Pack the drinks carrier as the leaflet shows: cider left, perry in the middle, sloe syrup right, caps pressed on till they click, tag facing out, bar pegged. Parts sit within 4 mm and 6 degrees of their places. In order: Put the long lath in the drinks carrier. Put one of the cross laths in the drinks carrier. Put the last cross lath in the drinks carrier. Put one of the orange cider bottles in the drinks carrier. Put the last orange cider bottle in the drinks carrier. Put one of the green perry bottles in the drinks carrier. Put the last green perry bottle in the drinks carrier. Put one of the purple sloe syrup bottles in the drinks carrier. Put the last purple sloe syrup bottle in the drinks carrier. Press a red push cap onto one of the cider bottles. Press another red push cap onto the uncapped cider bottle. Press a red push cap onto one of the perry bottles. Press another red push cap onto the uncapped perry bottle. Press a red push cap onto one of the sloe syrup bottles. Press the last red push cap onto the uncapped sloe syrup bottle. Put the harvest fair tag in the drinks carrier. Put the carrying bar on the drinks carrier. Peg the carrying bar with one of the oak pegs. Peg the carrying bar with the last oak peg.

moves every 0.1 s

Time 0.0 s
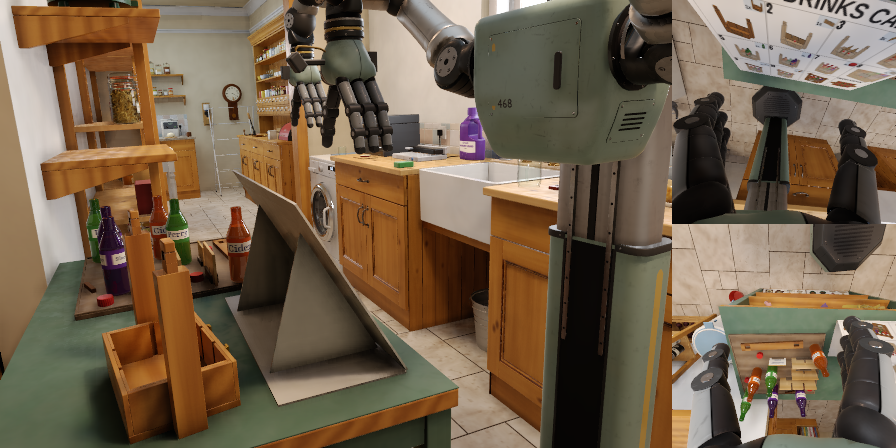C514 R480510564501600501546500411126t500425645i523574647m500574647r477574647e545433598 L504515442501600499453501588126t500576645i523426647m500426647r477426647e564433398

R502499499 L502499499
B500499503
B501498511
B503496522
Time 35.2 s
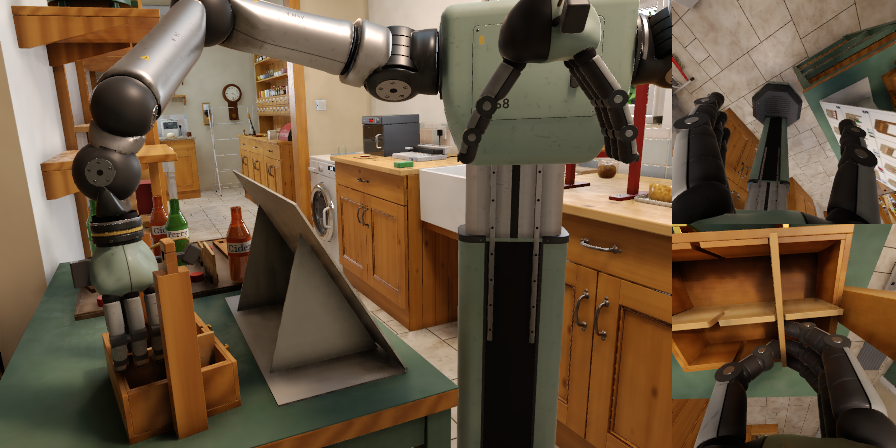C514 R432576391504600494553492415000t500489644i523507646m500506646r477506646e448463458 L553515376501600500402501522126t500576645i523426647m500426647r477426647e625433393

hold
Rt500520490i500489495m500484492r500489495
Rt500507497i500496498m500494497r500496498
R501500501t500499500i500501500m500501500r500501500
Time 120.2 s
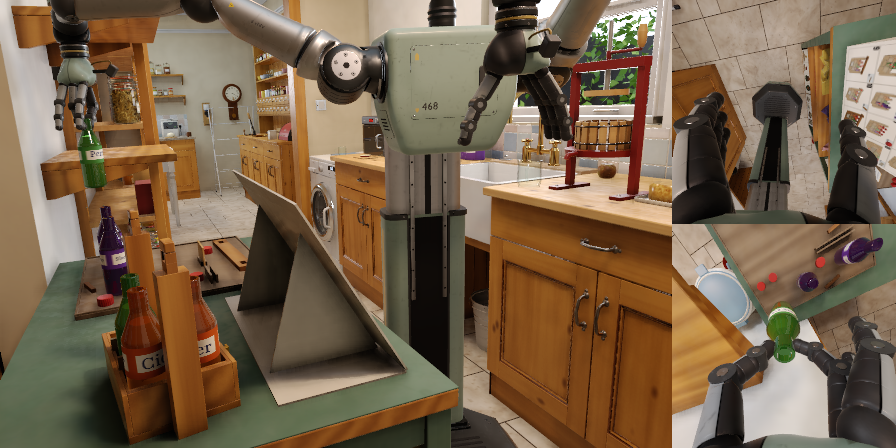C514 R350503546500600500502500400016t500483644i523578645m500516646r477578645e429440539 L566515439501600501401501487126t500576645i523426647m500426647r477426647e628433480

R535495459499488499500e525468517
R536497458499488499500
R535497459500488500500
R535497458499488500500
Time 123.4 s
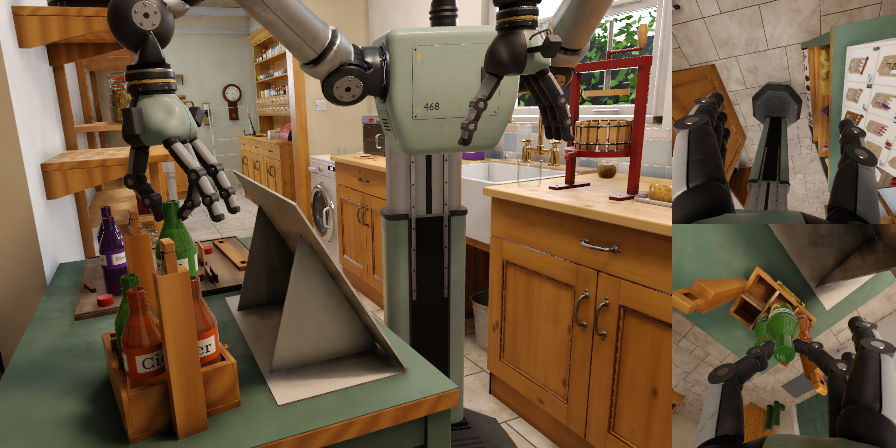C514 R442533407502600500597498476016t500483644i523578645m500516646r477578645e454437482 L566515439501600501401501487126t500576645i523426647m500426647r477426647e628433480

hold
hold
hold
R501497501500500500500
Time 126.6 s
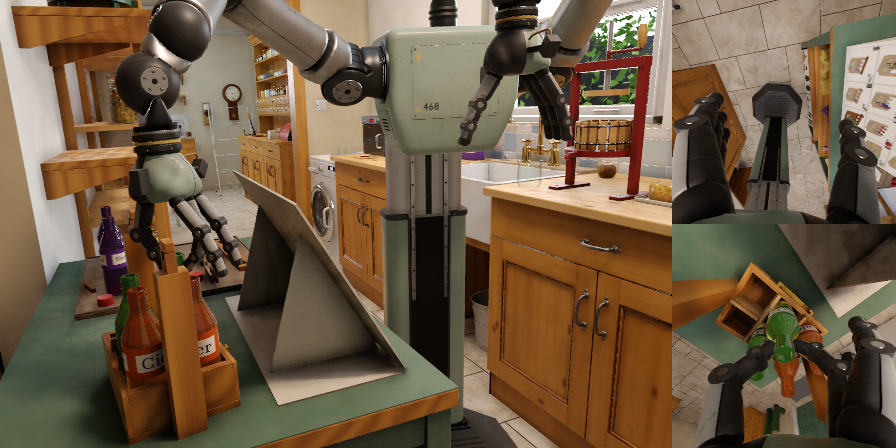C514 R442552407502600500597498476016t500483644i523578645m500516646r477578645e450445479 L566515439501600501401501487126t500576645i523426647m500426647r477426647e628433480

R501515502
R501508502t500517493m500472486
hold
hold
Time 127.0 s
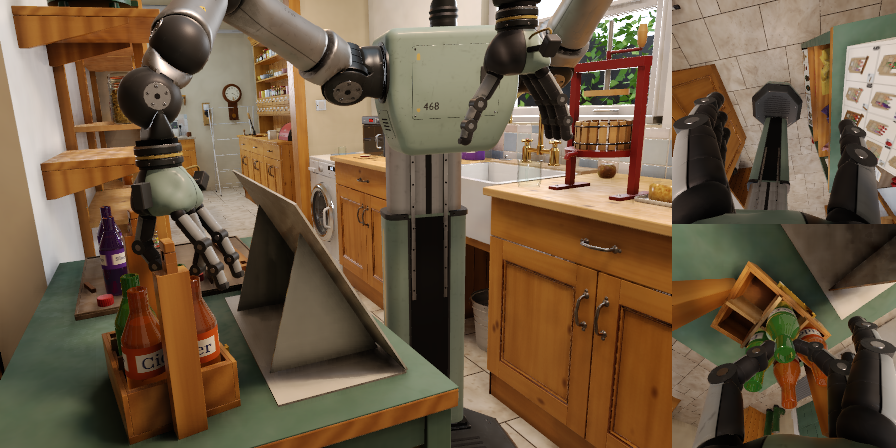C514 R442555407502600499597498476016t500483644i523578645m500516646r477578645e449448478 L567515439501600500401501487126t500576645i523426647m500426647r477426647e628433480

hold
R501500501t500513495m500479490
Rt500504499m500492498
R502499502t500499500m500500501
R501498502m500501500
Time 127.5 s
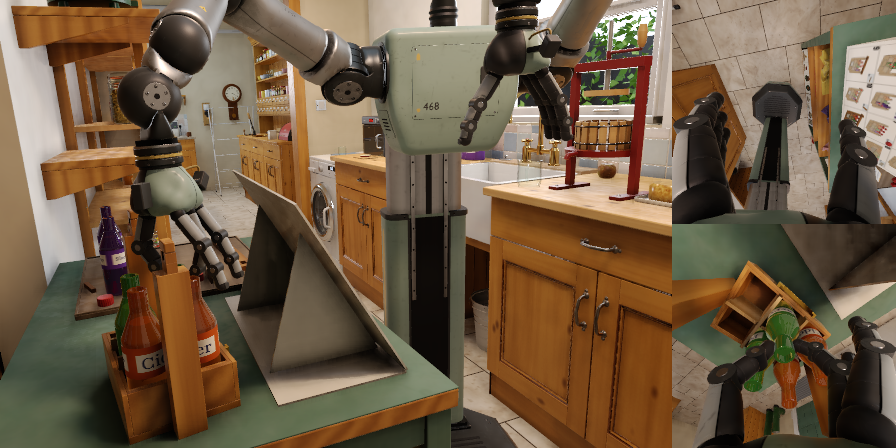C514 R442555407502600499597498476018t500481645i523578645m500517646r477578645e449448478 L566515439501600501401501487126t500576645i523426647m500426647r477426647e628433480

hold
R501498501t500500499m500501499
Rt500497500m500503500
Rt500493500i500508496m500507500r500508496
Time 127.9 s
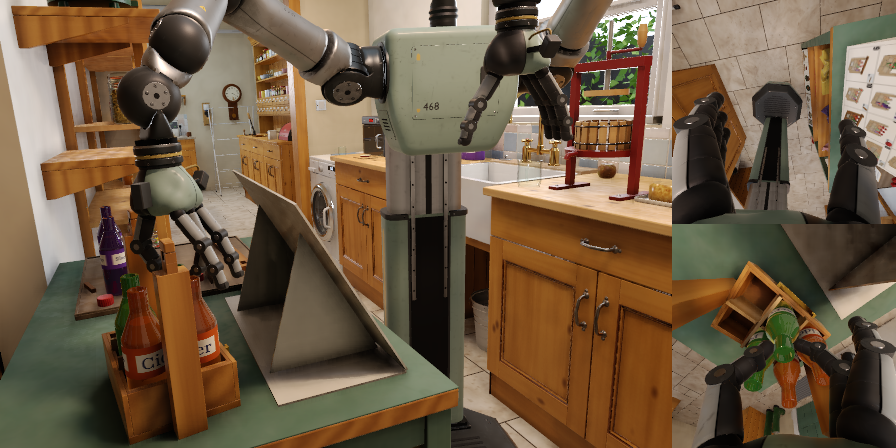C514 R442555407502600500597498476023t500479644i523578645m500520646r477578645e449448478 L566515439501600501401501487126t500576645i523426647m500426647r477426647e628433480

Rt500490500i500514492m500507500r500514492
Rt500492500i500519488r500518488
Rt500496500i500513491r500513491
R501497502t500499500i500511492r500510493
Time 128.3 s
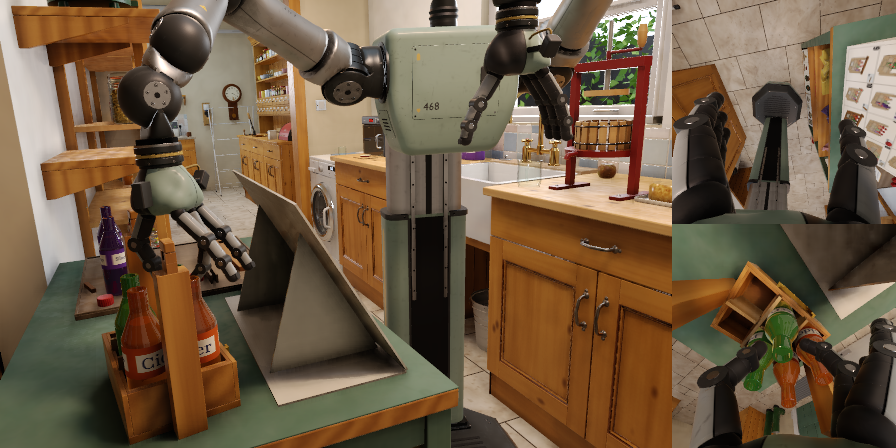C514 R442555407502600500597498476037t500471645i523596634m500526646r477596634e449448478 L566515439501600501401501487126t500576645i523426647m500426647r477426647e628433480

R501486502t500501500i500507495r500506496
R500474502r500504496
R497464504r500502498
R492459508i500501499
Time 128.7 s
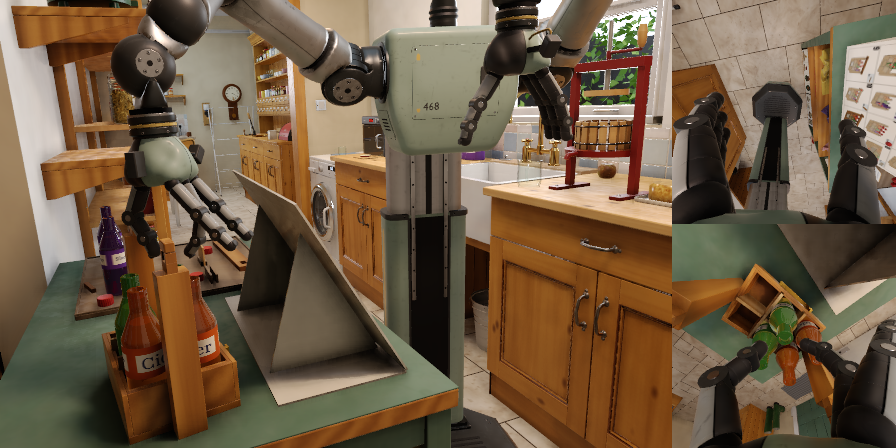C514 R440543408502600499597497476036t500472645i523601631m500526646r477599632e450443481 L566515439501600501401501487126t500576645i523426647m500426647r477426647e628433480

R483460514i500502498
R474466519
R468475523
R467482524
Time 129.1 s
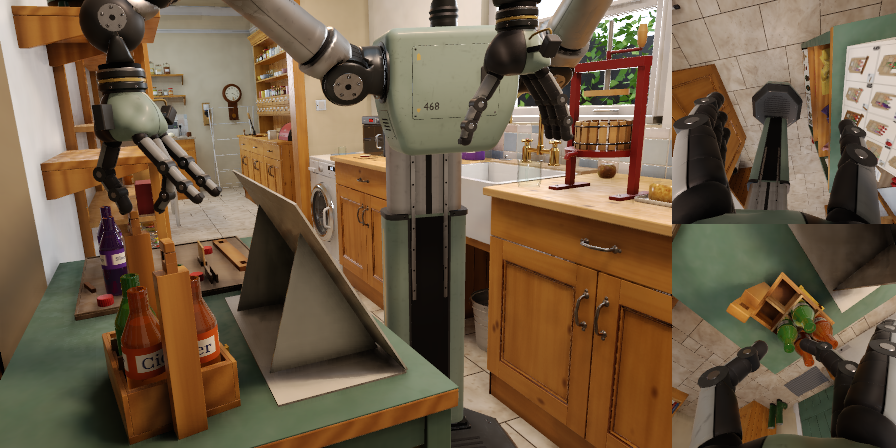C514 R428530416503600499597497476036t500472645i523601631m500526646r477599632e448436489 L566515439501600501401501487126t500576645i523426647m500426647r477426647e628433480

R473488521i500503497
R480491516
R491495509
R498497503
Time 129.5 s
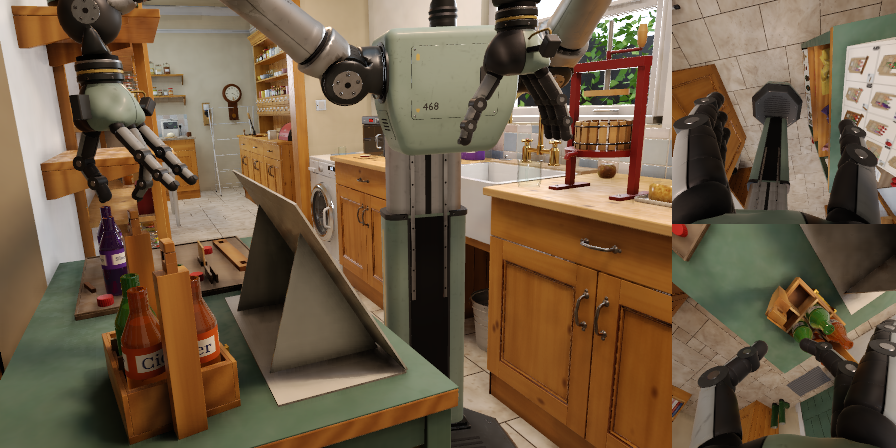C514 R421527421503600499597497476036t500472645i523601631m500526646r477599632e446435493 L566515439501600501401501487126t500576645i523426647m500426647r477426647e628433480

hold
hold
hold
hold
B500500505
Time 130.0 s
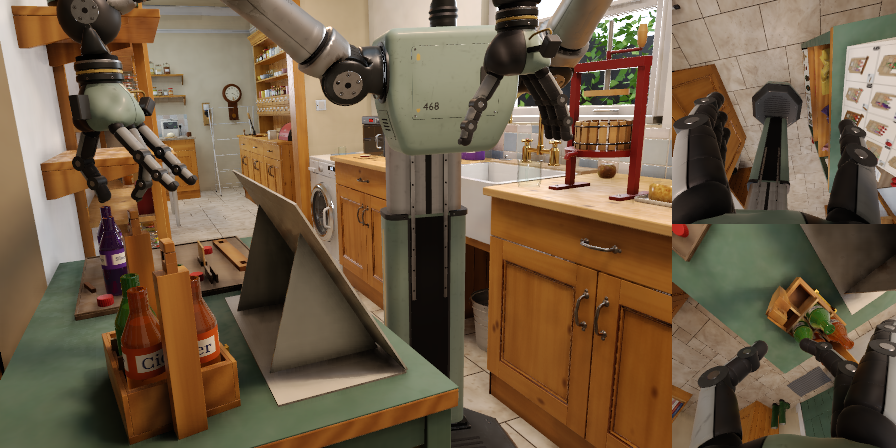C514 R420527420502600500597497476036t500472645i523601631m500526646r477599632e446435493 L566515439501600501401501487126t500576645i523426647m500426647r477426647e628433480

B499500519
B498499536
B497499547
B497499548
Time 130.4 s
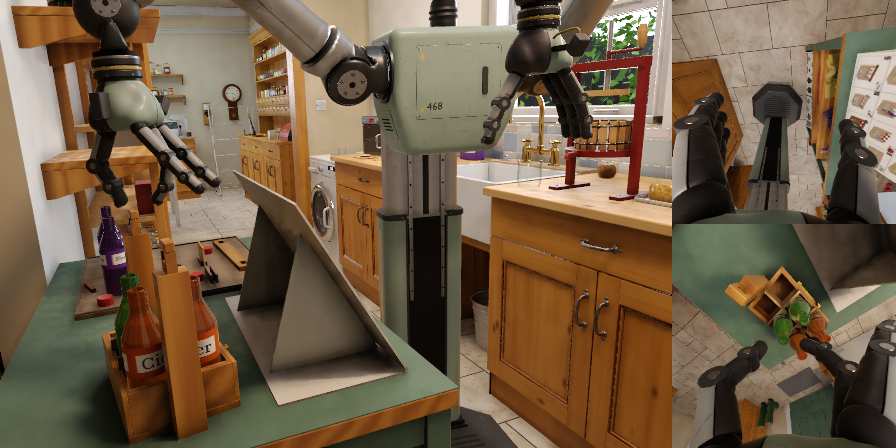C514 R434527408503600500599497485036t500472645i523601631m500526646r477599632e453435483 L577515441501600501403501478126t500576645i523426647m500426647r477426647e635433488

B498500538
B499500521
hold
hold
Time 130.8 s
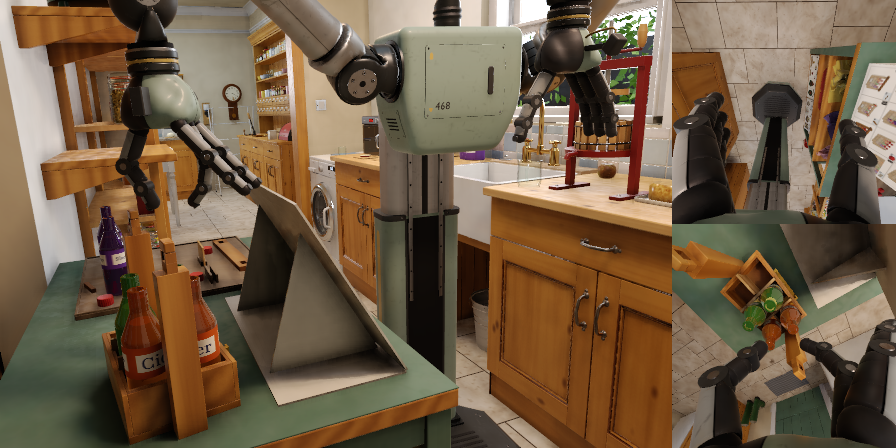C514 R446527400502600500600498492036t500472645i523601631m500526646r477599632e459435476 L586515443500600501404501471126t500576645i523426647m500426647r477426647e640433494

hold
hold
hold
R500489505500497500500t500498500m500502500 L502499502
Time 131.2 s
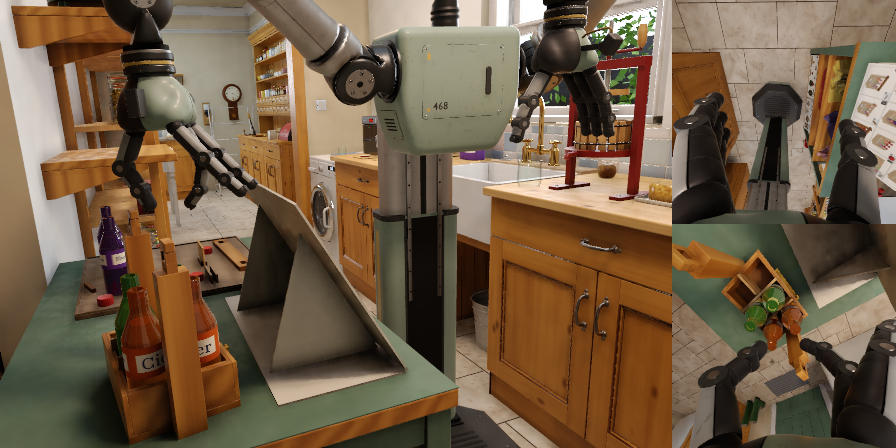C514 R445527400502600500600498492036t500472645i523601631m500526646r477599632e458435476 L586515443501600501404501471126t500576645i523426647m500426647r477426647e640433494

R495482510500494500500
R489486520500491500500
R483495530500489501500
R477502538500485501500
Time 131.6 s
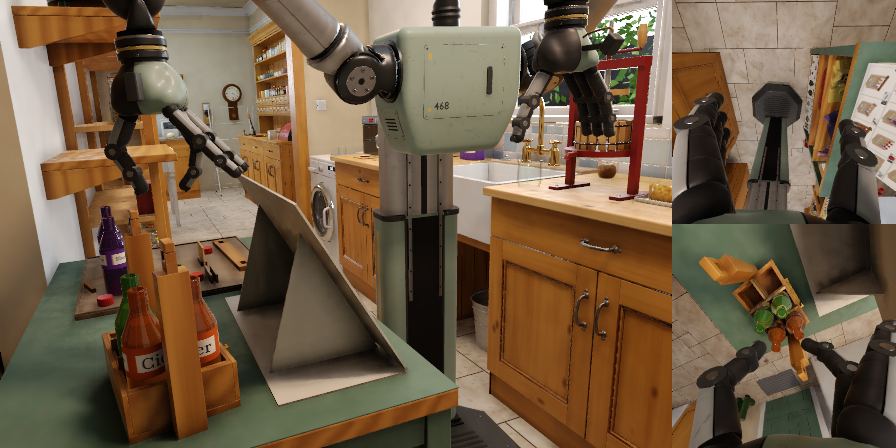C514 R440523408502600500600498505040t500470645i523601631m500528646r477599632e456431483 L586515443501600501404501471126t500576645i523426647m500426647r477426647e640433494

R475505542500483500500
R475506543500482500500
R476506542500482501500
R477506540500482501500
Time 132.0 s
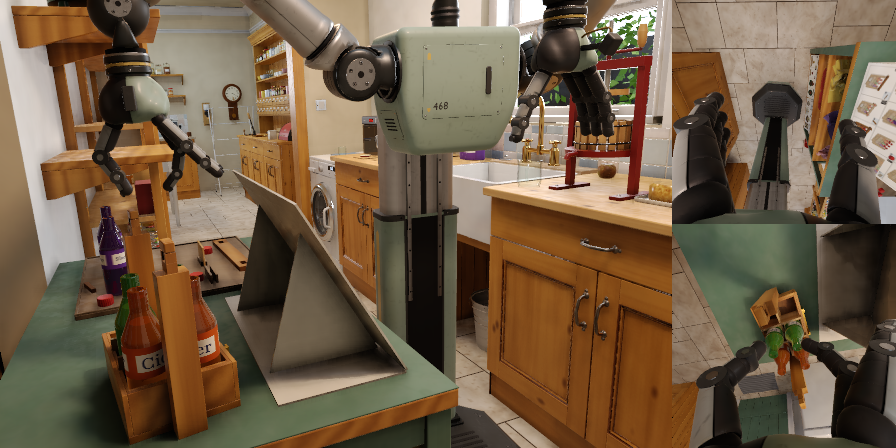C514 R428526425502600500595498531040t500470645i523601631m500528646r477599632e449429497 L586515443501600501404501471126t500576645i523426647m500426647r477426647e640433494

R477505538500482501500
R477505537500482501500
R478506538500482501500
R478505537500482501500
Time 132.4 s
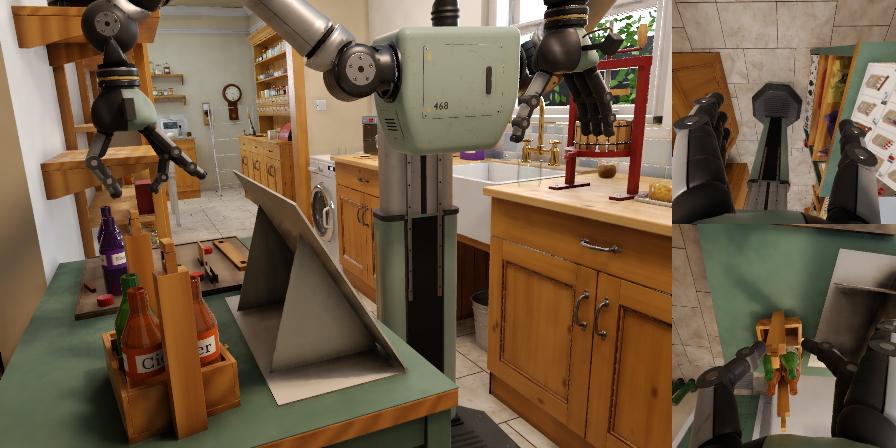C514 R417529441501600500583499556040t500470645i523601631m500528646r477599632e446427508 L586515443501600501404501471126t500576645i523426647m500426647r477426647e640433494

R478504537500482501500
R478505537500481501500e503494512
R478505537500482501500
R478506538500482500500
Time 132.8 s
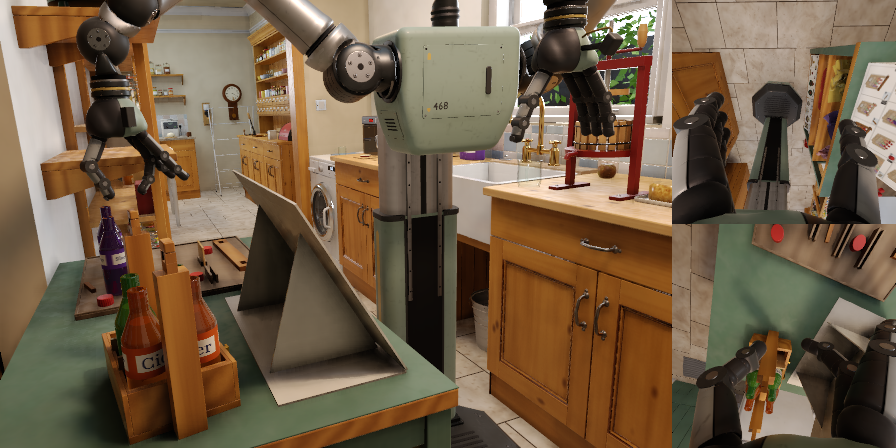C514 R406531456500600501564499577040t500470645i523601631m500528646r477599632e447424515 L586515443501600501404501471126t500576645i523426647m500426647r477426647e640433494

R477506538500482500500
R477506538500482501500
R476505539499481501500
R476505541499481501500
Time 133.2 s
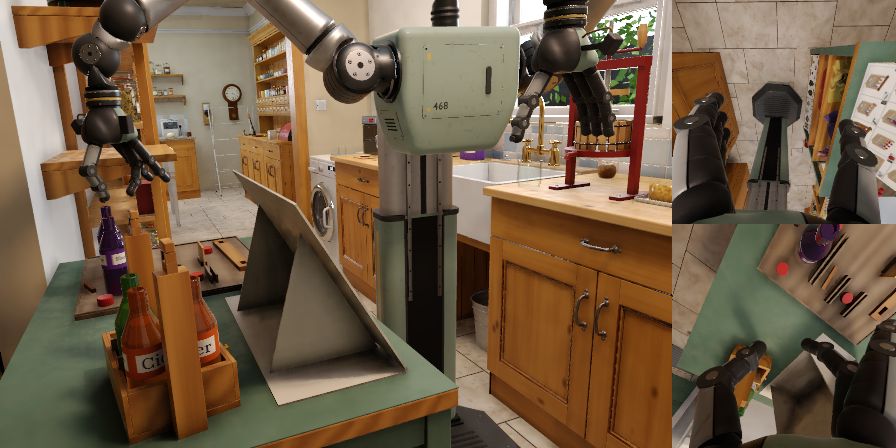C514 R395534472500600500540500592040t500470645i523601631m500528646r477599632e447424521 L586515443501600501404501471126t500576645i523426647m500426647r477426647e640433494

R475506542500482501500
R474507543500483500500
R474507543500483500500
R478509537500486501500
